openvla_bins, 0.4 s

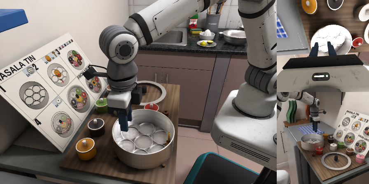R -34 84 514, 4 83 56, 22 -55 80, 31. Camera 490, -3 -83 -56

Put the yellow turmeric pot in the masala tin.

60 135 127 128 127 129 82
